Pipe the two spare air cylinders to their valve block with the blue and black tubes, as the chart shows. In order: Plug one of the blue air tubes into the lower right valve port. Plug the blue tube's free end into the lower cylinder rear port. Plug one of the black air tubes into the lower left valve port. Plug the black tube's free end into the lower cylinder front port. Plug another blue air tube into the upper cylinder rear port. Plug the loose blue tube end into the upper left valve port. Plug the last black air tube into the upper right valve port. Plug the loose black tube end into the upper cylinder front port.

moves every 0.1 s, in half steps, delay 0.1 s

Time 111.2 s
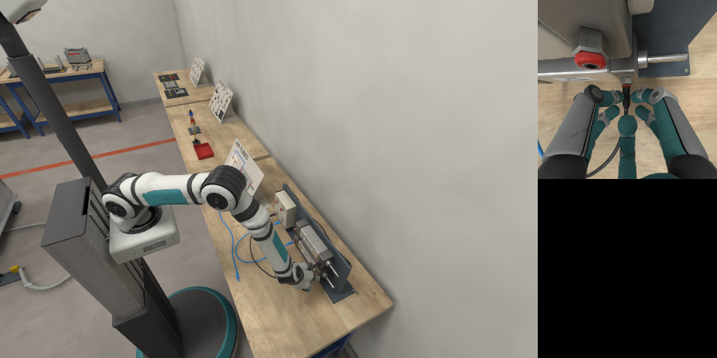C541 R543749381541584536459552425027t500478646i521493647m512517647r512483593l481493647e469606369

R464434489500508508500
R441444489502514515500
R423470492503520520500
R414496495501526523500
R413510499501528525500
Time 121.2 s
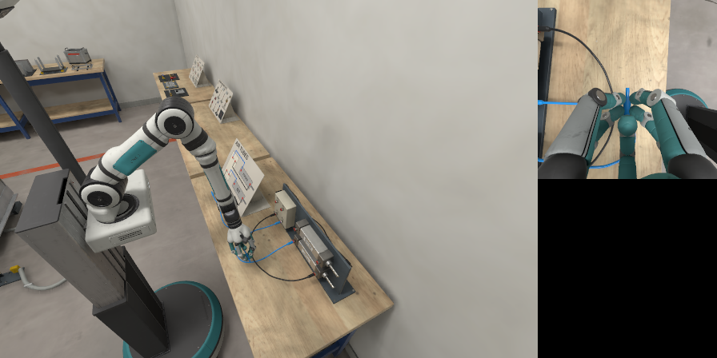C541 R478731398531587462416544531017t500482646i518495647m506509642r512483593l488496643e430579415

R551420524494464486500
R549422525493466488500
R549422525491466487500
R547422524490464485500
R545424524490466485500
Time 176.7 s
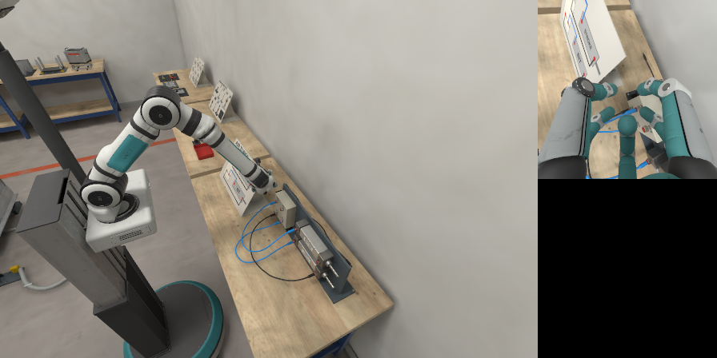C541 R496696470511575565574538444041t500463647i535488646m517523646r512483593l473491646e425572415

B538517500
B539518500
B534516500
R495496496500500500500 B526512499
B514506500
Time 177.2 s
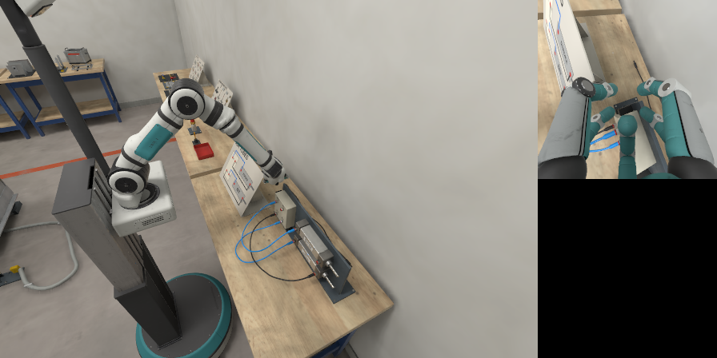C541 R511697487510575565574538444041t500463647i535488646m517523646r512483593l473491646e438572431

hold
hold
hold
hold
hold
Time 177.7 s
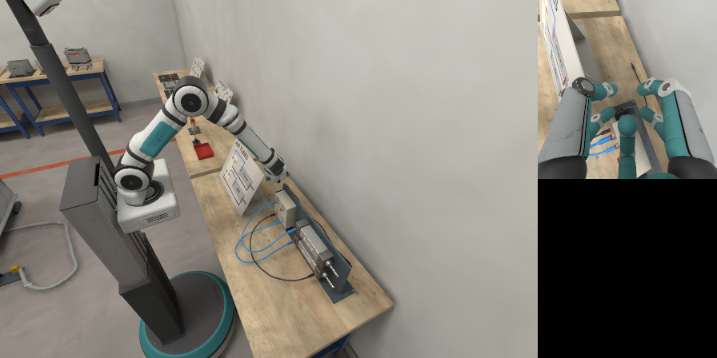C541 R512695489511575565574538444041t500463647i535488646m517523646r512483593l473491646e440572433

hold
hold
hold
hold
hold
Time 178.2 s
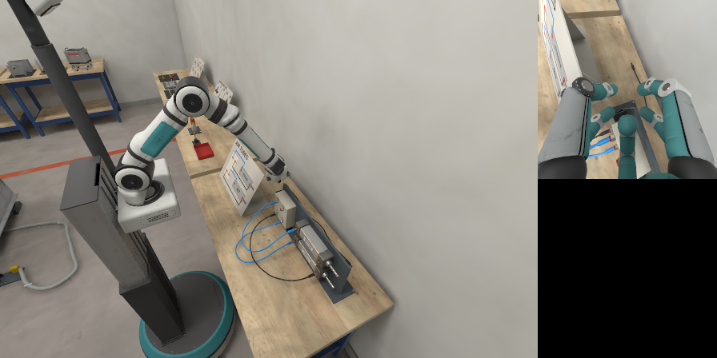C541 R512696490511575565574538444041t500463647i535488646m517523646r512483593l473491646e440572434

R484508483503492505500
R471516464503482509500
R463520447504476514500
R461520441506472516500
R460520438507470519500
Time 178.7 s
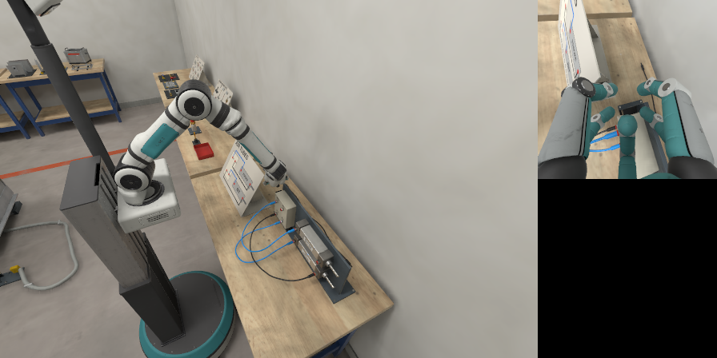C541 R506699482496574567577545455041t500463647i535488646m517523646r512483593l473491646e445575429

R454524443504470520500
R451532460503474518500
R453538484502480515500
R463536506502488509500
R473530519501494504500
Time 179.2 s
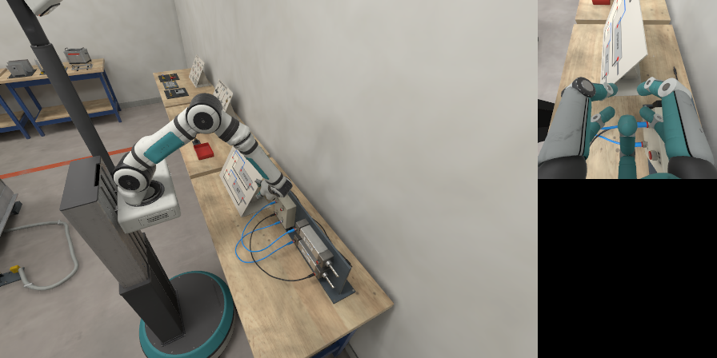C541 R495707472471569566578557474041t500463647i535488646m517523646r512483593l473491646e451582425

R485516516
R494504507
hold
hold
R498508512494500513500
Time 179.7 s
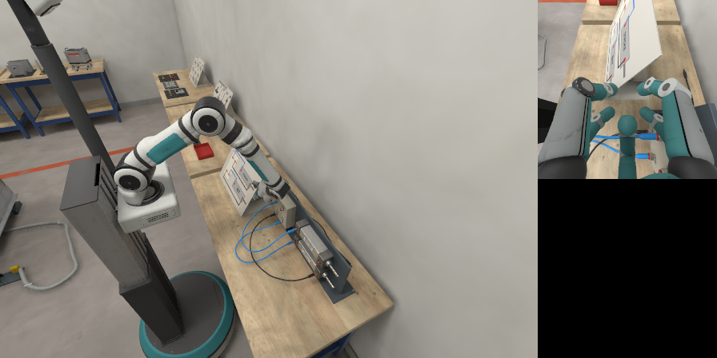C541 R491711475468568566577559476041t500463647i535488646m517523646r512483593l473491646e452585427

R496516526489500524500
R498522535485500529500
R496520534485500529500
R496520534487500530500
R494520534488500528500
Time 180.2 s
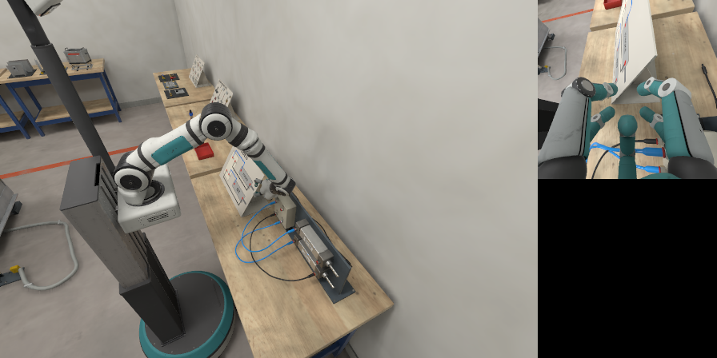C541 R491715481455567559564570469041t500463647i535488646m517523646r512483593l473491646e457593433

R488516532492500519500
R480516532m500504501
R479510529m500504501
R475506528m500501500
R477506529
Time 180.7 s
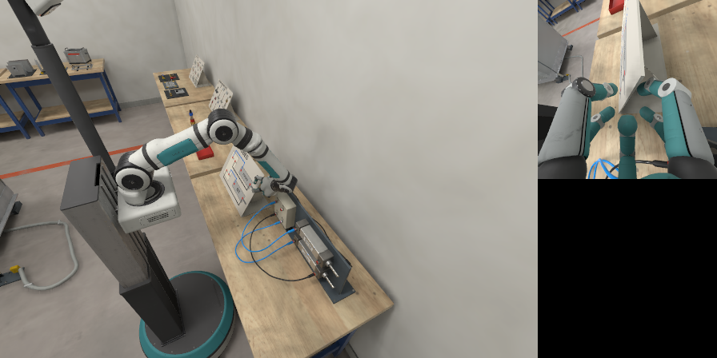C541 R487720491446563555554577465042t500463647i535488646m517524647r512483593l473491646e459600441

R479506529m500499500
R487504517
hold
hold
hold
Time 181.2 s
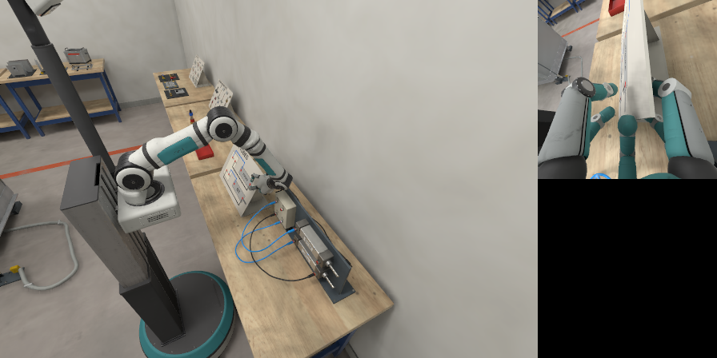C541 R483721496446563555554577465042t500463647i535488646m517524647r512483593l473491646e458600443

hold
Rt500510500i492503501m495493500l508503501
Rt500513502i492503502m495492500l509503500
Rt500514501i492503501m490486492l516505492
Rt500513499i492503501m490486491l517505491
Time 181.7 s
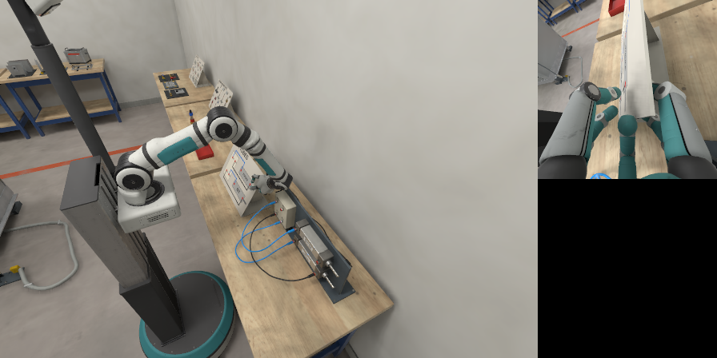C541 R483721496446563555554577465030t500473648i529490648m513518647r512483593l479493647e458600443

Ri491503500m490486490l516505490
Ri490503499m491487489l515505489
Ri492503498m491488488l514505488
Rm491488488
hold
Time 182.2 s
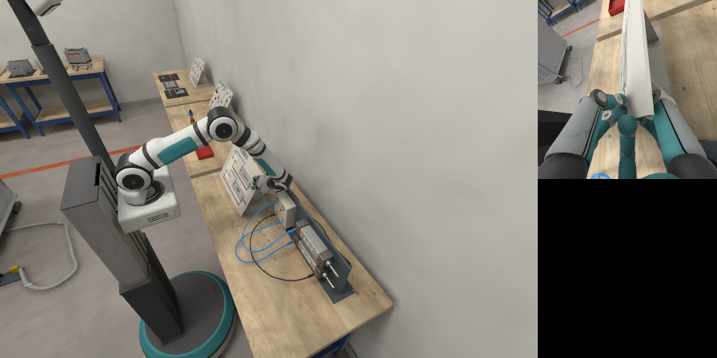C541 R483721496446563555554577465014t500484646i517495647m506505638r512483593l494496637e458600443

Rm490490489l512507489
R499498498
hold
R498498499i498500500
R493496504
R488496511
R484498518
R481498521
R479498523
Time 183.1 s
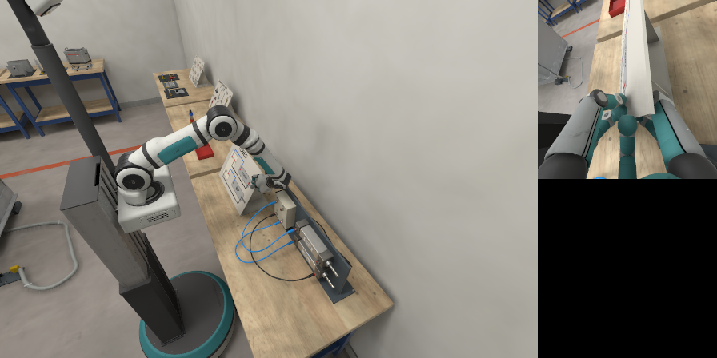C541 R481721498446563555554577465014t500484646i516495647m506505638r512483593l495496637e457600445

R479496521501500498500
R485496516
R488496513
hold
hold
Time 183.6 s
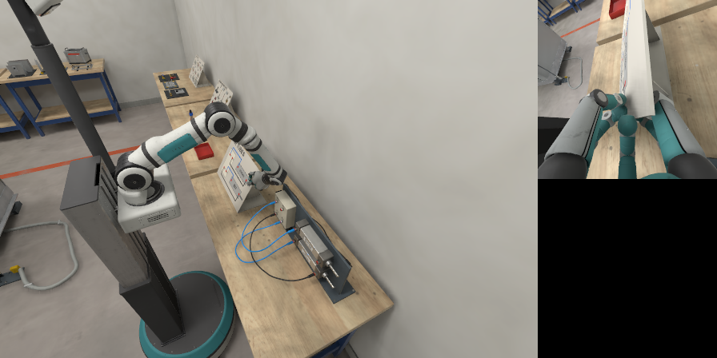C541 R477721504446564555555576465014t500484646i516495647m506505638r512483593l495496637e455598448

R499498498
hold
Rt500489500i508497500m503505502l494498503
Rt500486500m504507500l492498501
Ri508497500m504507500l492499500
Rt500494500i509497500m505507500l491498500
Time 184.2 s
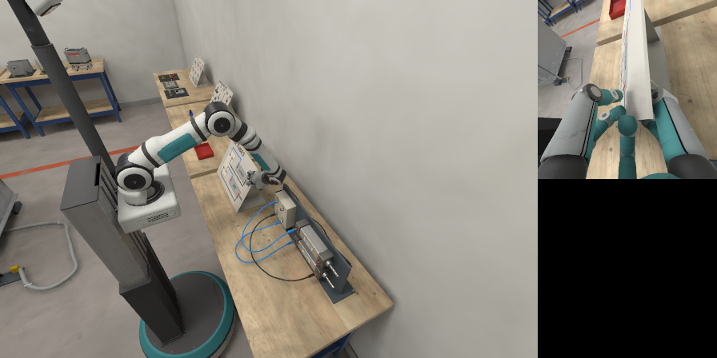C541 R477721504446564555555576465024t500473646i522493647m508509638r512483593l490495638e455598448

Ri506498500m507509503l489496503
Rm505507504l492497504
Rm503504503
hold
hold
Ri499500500
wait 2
R515486477
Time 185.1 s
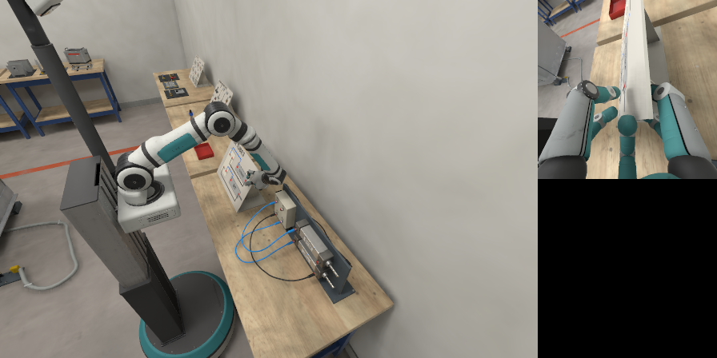C541 R477721504446564555555576465034t500470646i528491647m515518642r512483593l479491641e455598448

R532474455
R544462436499500498500i501500500m499499502l501501502
R544456430m497497502l503502502
R543446440495502490500m496496502l504503502
R541442460490506485500m497498502l502502502
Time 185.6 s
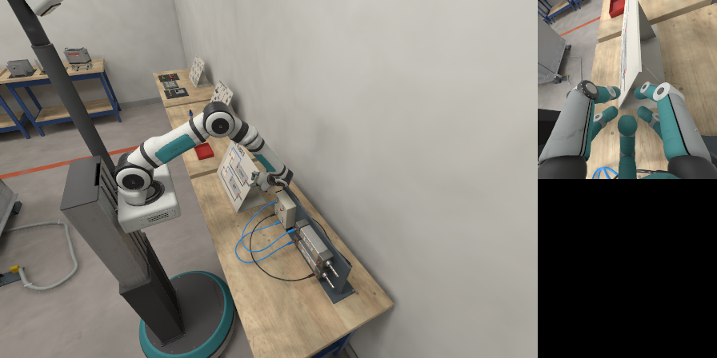C541 R486713491447565555556575464033t500470646i528491647m514517644r512483593l480492643e455592439

R550456507489506480500m499500502l500501502
R563480548489502480500m500501502l499500502
R568496574491500483500
R566500580494502484500l500500501
R561500581494504484500
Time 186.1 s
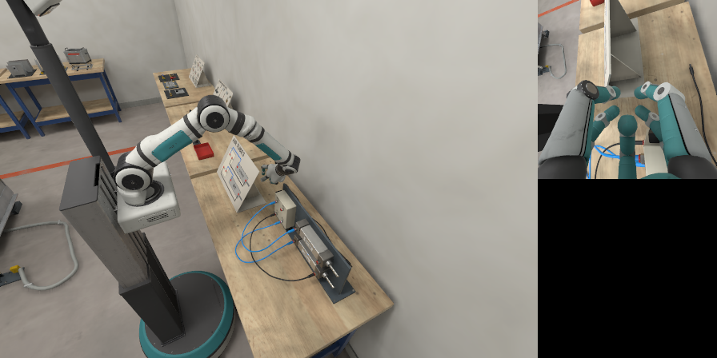C541 R501706497460577550565562457032t500470646i529491647m512517646r512483593l480494646e453590443

R558502580494504486500
R555504581494504486500
R557508582492504483500
R557512582492506483500
R556514577492506483500i500499500
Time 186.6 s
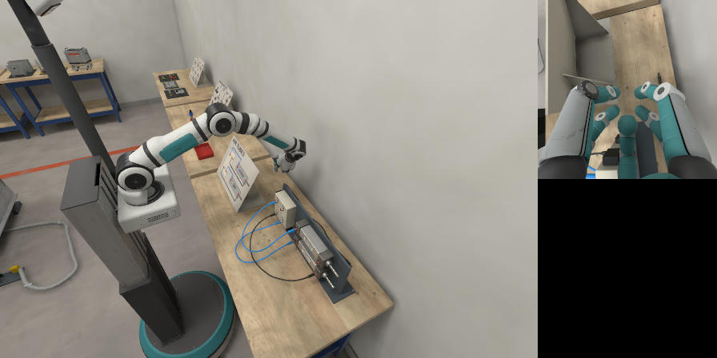C541 R517708519472584546571550451032t500469646i529491647m512517647r512483593l480494647e455602454

R550512569494506484500
R542508561496506484500
R531506549498506485500
R523504536500506487500
R511502518
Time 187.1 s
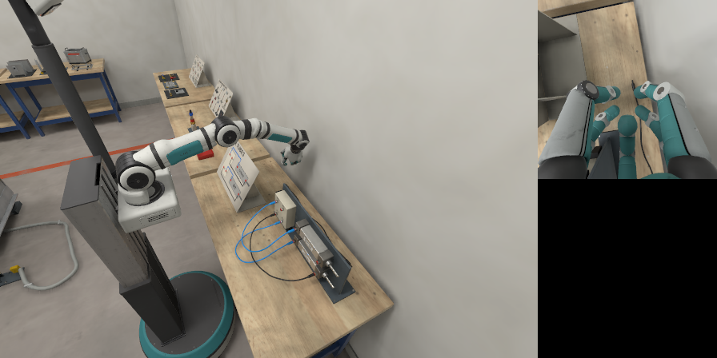C541 R531711538487590542575537445032t500469646i529490647m512517647r512483593l480494647e455621464

hold
R499498498
hold
hold
R497504497e502514501
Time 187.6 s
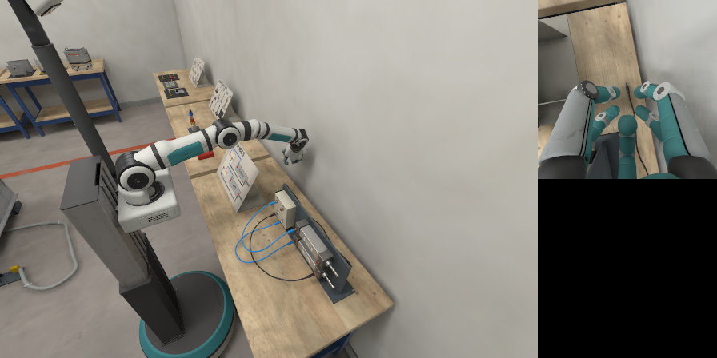C541 R532712540489590542575535444032t500469646i529490647m512517647r512483593l480494647e455622464

R499514498e499526502
R499526496e502536501
R499536496e502544501
R497546497e502552501
R497546497e499554502
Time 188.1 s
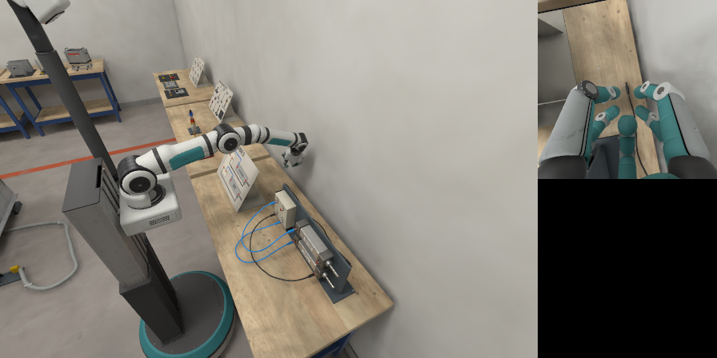C541 R532720540489590542575535444032t500469646i529490647m512517647r512483593l480494647e456630464

R497542497e500552500
R499542496e500552500
R499542496e502552501
R499534498e500544500
R497532497e500540500
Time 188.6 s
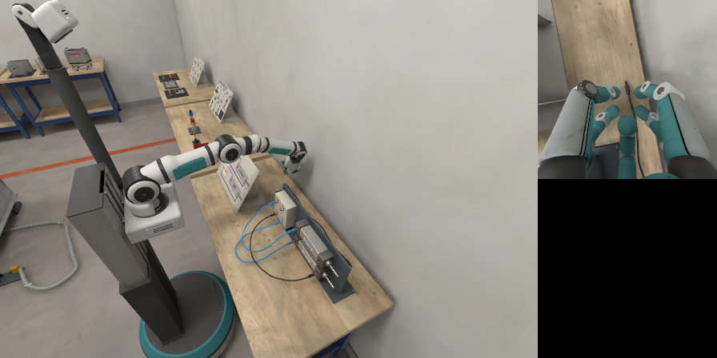C541 R532732540489590542575535444032t500469646i529490647m512517647r512483593l480494647e456642464

R497532497e500542500
R497534497e500546500
R499538498e500550500
R499542498e500552500
R499540496e502550501
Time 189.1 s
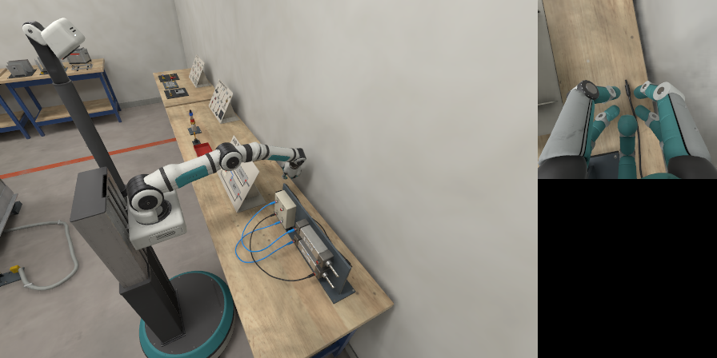C541 R532741540489590542575535444032t500469646i529490647m512517647r512483593l480494647e456650464

R497536495e500546500
R497540497e500548500
R499540498e500550500
R499538498e500550500
R499534498e500546500
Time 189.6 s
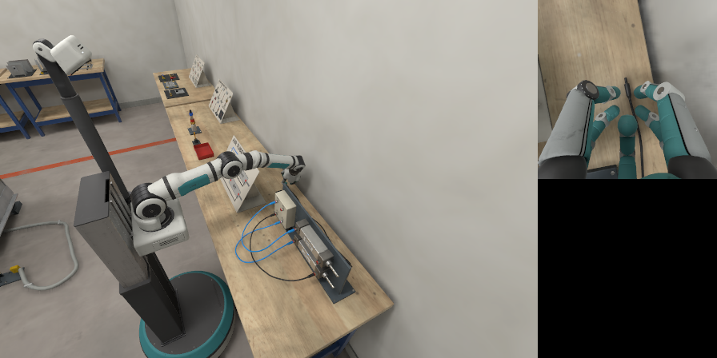C541 R532754540489590542575535444032t500469646i529490647m512517647r512483593l480494647e456664464

R497526497e500538500
R499514498
hold
hold
hold
